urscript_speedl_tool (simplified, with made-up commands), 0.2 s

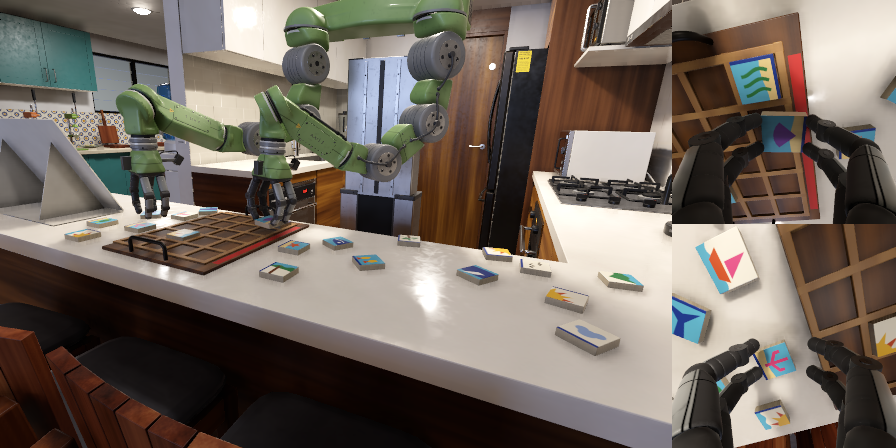R -461 214 892, 0 100 0, 70 0 -71, 53, tips 18 -34 146, 18 34 146, -18 34 146, -18 -34 146. L -153 213 849, -5 100 -1, 79 3 -61, 47, tips 18 31 146, 18 -32 146, -18 -31 146, -18 31 146. Base. Camera 1225, 1 26 97, 100 -2 0

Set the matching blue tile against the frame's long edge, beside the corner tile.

right: speedl(in_tool([-0.009, -0.054, -0.007, -0.02, 0.01, 0.68]), a=5)
right: rq_move(147)
right: set_thumb([0.000, 0.000, 0.000])
right: set_index([0.000, 0.000, 0.000])
right: set_middle([0.000, 0.000, 0.000])
right: set_ring([0.000, 0.000, 0.000])
left: speedl(in_tool([-0.024, -0.084, 0.011, 0.04, -0.06, -0.68]), a=5)
left: rq_move(189)
left: set_thumb([0.000, 0.000, 0.000])
left: set_index([0.000, 0.000, 0.000])
left: set_middle([0.000, 0.000, 0.000])
left: set_ring([0.000, 0.000, 0.000])
set_base([0.000, 0.000, 0.00])
